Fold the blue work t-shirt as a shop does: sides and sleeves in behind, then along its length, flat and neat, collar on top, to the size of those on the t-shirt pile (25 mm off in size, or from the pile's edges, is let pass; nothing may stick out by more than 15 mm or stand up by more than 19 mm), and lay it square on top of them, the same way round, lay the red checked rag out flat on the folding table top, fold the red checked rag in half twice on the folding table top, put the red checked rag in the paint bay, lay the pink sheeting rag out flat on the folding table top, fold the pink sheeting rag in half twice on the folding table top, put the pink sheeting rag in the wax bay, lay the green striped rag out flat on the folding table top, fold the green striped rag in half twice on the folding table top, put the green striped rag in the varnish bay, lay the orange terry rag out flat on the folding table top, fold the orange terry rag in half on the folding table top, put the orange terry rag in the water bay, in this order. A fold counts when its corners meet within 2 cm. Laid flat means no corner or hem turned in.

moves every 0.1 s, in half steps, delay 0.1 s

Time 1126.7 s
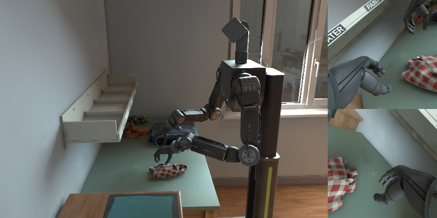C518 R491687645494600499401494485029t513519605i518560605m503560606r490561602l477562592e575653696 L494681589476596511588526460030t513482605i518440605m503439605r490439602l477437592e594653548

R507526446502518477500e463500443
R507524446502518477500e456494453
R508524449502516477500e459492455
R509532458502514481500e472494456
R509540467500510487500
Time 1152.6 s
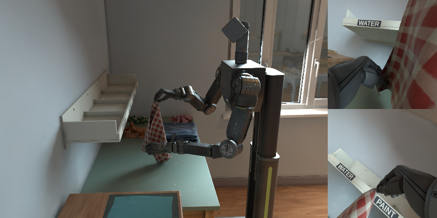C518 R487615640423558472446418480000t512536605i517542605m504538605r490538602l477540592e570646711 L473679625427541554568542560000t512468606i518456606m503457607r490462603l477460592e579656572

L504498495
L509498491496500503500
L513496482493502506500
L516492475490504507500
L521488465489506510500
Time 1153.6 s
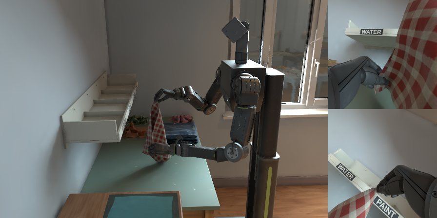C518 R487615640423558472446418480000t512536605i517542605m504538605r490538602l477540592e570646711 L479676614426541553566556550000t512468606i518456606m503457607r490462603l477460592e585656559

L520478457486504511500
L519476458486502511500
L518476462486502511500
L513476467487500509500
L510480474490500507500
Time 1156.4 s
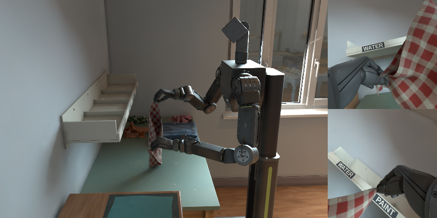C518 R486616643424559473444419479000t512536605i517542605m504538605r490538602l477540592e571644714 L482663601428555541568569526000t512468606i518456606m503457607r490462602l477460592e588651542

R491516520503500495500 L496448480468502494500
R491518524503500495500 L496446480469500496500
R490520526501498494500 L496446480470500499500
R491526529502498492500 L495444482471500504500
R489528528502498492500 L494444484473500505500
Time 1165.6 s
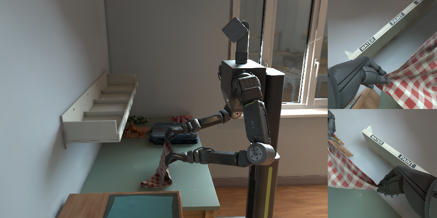C518 R505685654435571474434430473000t512536605i517543606m504538605r490538602l477540592e615652699 L504685584430571512570571488000t517468606i521456606m504459606r490462602l477460592e602643529

R552566498 L552564502
R551564500501502498500 L554562503501500498500
R554564499502500496500 L554562503500500496500
R554562497503500495500 L555560501
R553558496503500495500e528494458 L553558500498500495500
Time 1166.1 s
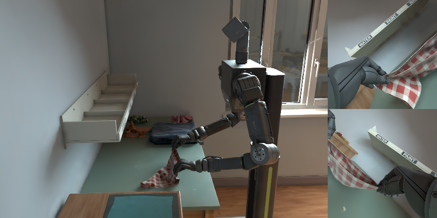C518 R514697654435572474434430473000t512536605i517543606m504538605r490538602l477540592e623651689 L513697584431571512570570488000t517468606i521456606m504459606r490462602l477460592e606644531

R550552497503500495500 L548552500498500495500
R543546498503500495500 L542546500499500493500
R534536498 L533536500
R524526500502500496500 L524526500
R513516500 L514514502
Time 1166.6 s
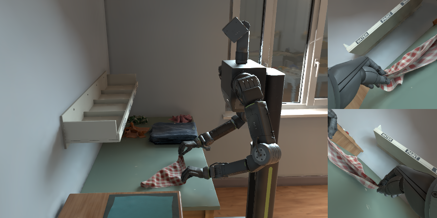C518 R524707653438574476431433472000t512536605i517543606m504538605r490538602l477540592e627650683 L523707584434574512573567487000t517468606i521456606m504459606r490462602l477460592e608645532

hold
R502502501
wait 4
R500500500 L499500502
hold
hold
hold
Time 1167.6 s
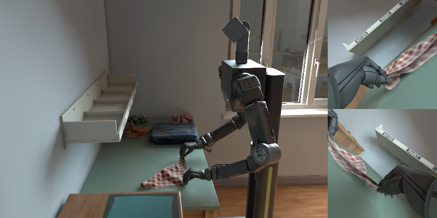C518 R524709653438575476431434472000t512536605i517543606m504538605r490538602l477540592e627650683 L523708585434574512573567487000t517468606i521456606m504459606r490462602l477460592e608645533

hold
L502498501t498480493i496510496m499504497r499498500l500498500
L504498500t497493497i497502499m499496499r500494500l499493501
L507496499t496507498i498490500m499486499r499481502l498484501
L510496498t497512498i499486500m500482501r500481500l500484500
L512496497t498513498i499484499m501486500r500486499l501487499
L517496497t499509499i499490499m500494500
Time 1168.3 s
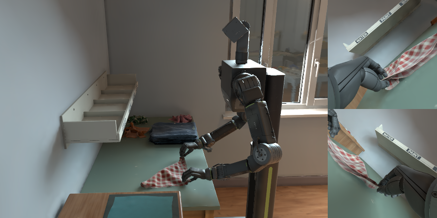C518 R524709653438575476431434472000t512536605i517543606m504538605r490538602l477540592e627650683 L525707584434574512573567487024t513479604i518443606m503441606r489443602l476442592e609644532

L519498498t500503500i499496499m500499499l501496500
L519498498r500499500
L519498498i500501500
L517496497
L519494498
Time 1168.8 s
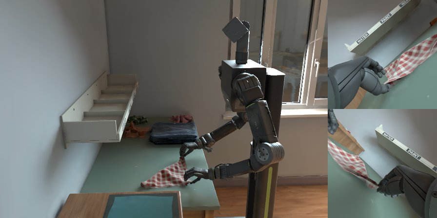C518 R524709653438575476431434472000t512536605i517543606m504538605r490538602l477540592e627650683 L529707584434574512573567487026t513480605i517441605m503441605r489441602l477439592e611643531

L519494498
L520496500
L517496501
R499500502 L515494500
L513494500
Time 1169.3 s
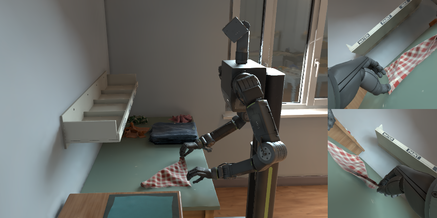C518 R524709653438575476431434472000t512536605i517543606m504538605r490538602l477540592e627650683 L532706584434574512573567487026t513480605i517442605m503441605r489441602l477439592e613642529

L511494501
L508496502
hold
hold
hold
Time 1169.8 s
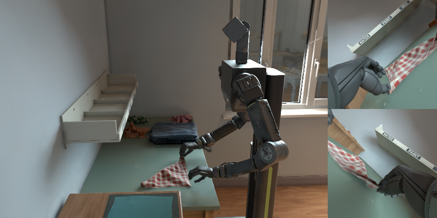C518 R524709654438575476431434472000t512536605i517543606m504538605r490538602l477540592e627650683 L534705584434574512573567487026t513480605i517442605m503441605r489441602l477439592e614641529

L500494518500506500500t500502500i500498500m500498500r500498500l500498500
L502490538499514497500
L503486554499520497500
L504486562499522497500
L503488561499522497500
L501488560499522497500
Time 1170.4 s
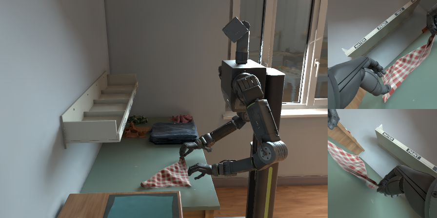C518 R524709654438575476431434472000t512536605i517543606m504538605r490538602l477540592e627650683 L534703594437575519572566478030t513482605i517440605m503439605r489439602l477437592e612642530

L501492560499522497500
L500494562499524497500
L500498562500524496500
L497500563498526495500
L497500563496526494500
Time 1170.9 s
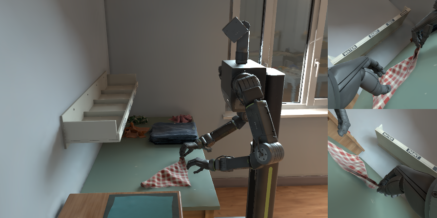C518 R524709654438575476431434472000t512536605i517543606m504538605r490538602l477540592e627650683 L534702605442577527569564467030t513482605i517440605m503439605r489439602l477437592e609644532

L494500561496528494500
L492502560496528494500
L488504558498528495500
L486504559498526495500
L484506559498524495500
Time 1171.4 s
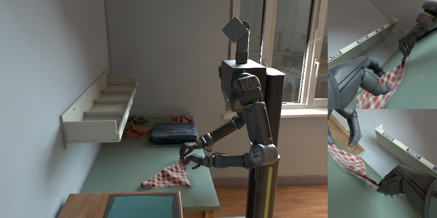C518 R524709654438575476431434472000t512536605i517543606m504538605r490538602l477540592e627650683 L532703619452580536564560451030t513482605i517440605m503439605r489439602l477437592e603648536

L481510555497520496500
L479516554499518497500
L476524551498514499500
L474528545500512500500
L473526534
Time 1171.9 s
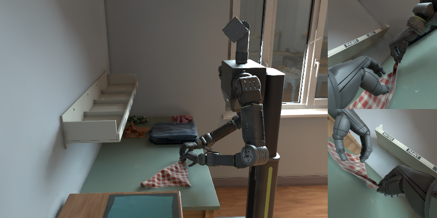C518 R524709654438575476431434472000t512536605i517543606m504538605r490538602l477540592e627650683 L528706630458581540558558444030t513482605i517440605m503439605r489439602l477437592e594652543

L472520522
L472512513
L472506509
L470502508
L471500506
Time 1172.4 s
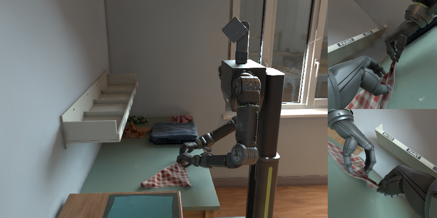C518 R524709654438575476431434472000t512536605i517543606m504538605r490538602l477540592e627650683 L522710634459581542557559443030t513482605i517440605m503439605r489439602l477437592e587652546

L478500494500496500500
L491500482500494500500
L497500472500492500500
L501500470500492500500t499501500
L501498478
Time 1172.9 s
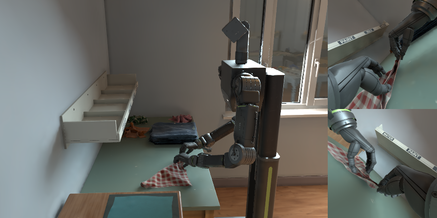C518 R524709654438575476431434472000t512536605i517543606m504538605r490538602l477540592e627650683 L519710632458581540559559444029t513481604i517440605m503439605r489439602l477437592e586652545

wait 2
L501500498t499501500
hold
Lt499501500
hold
L500500500498498499500
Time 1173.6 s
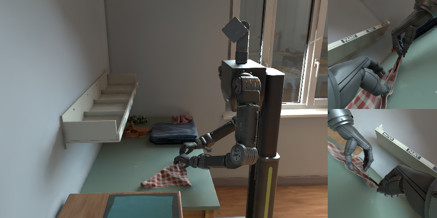C518 R524709654438575476431434472000t512536605i517543606m504538605r490538602l477540592e627650683 L519710629457581540560559446030t512482604i517440605m503439605r489439602l477437592e587652545

L499500502495498496500e531510519
L497494507496496494500t499502500e520508514
L497494507493494490500e482496496
L496500503487492485500t500501500e444486478
L498506499482490478500
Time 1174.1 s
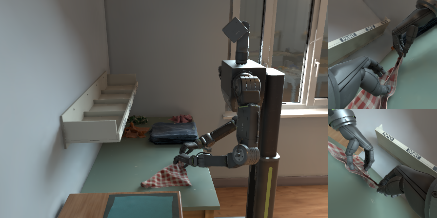C518 R524709654438575476431434472000t512536605i517543606m504538605r490538602l477540592e627650683 L518709630459584536564555446031t512483604i517440605m503439605r489439602l477437592e586652545

L498510499480490473500t501499500
L500508500480490473500
L499506502480488473500
L497504501480488473500
L497504501480488473500
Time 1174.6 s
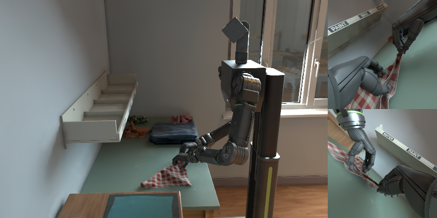C518 R524709654438575476431434472000t512536605i517543606m504538605r490538602l477540592e627651683 L518711630472594522576535445030t513482604i517440605m503439605r489439602l477437592e573649543

L496504503480488473500
L496504503481490474500
L496504503482490476500
L497502501485492480500
L499502502489494486500
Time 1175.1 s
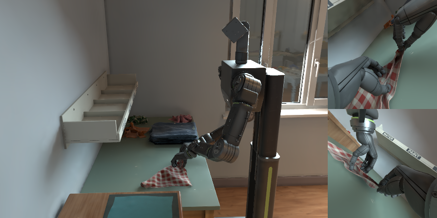C518 R524709654438575476431434472000t512536605i517543606m504538605r490538602l477540592e627651683 L517712629489599507585513449029t513481604i517440605m503439605r489439602l477437592e565647547

L500500500493496490500t499502500
hold
hold
hold
L502500501
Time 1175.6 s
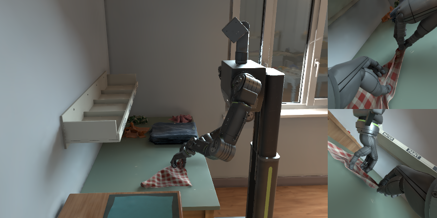C518 R524709654438575476431434472000t512536605i517543606m504538605r490538602l477540592e627651683 L517713629494600503587506450030t512482604i517440605m503440605r489440602l477437592e563647548

Lt500499500
Lt500497500i500502500m500503500r500503500l500501500
L503500499501500503500t500492500i500508500m500508500r500508500l500507500
L506500496i500507500m500506500r500506500l500506500e501498494
L509500495502500505500t501494499i500503499m500501499r500505500l500506500
L509500495502502505500t501489498i500505499m500502499r500505500l500506500
L509500495504500506500t501487496i500506498m500503499
L509498495504500506500t501490497
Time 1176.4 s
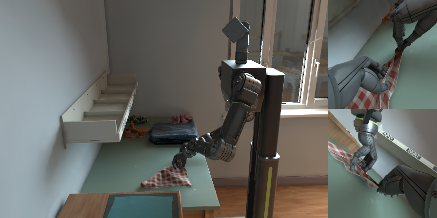C518 R524709654438575476431434472000t512536605i517543606m504538605r490538602l477540592e627651683 L518713629492600504586509450012t513471603i517448604m503445604r489448602l477446592e564647547

L509498495504500506500t501494498i500504499m500503499r500502500l500503499
L509498495m500503500r500502500
L506498496503500504500
Lt500497499r500502500l500501500
L503500499i500503500m500502500l500501500
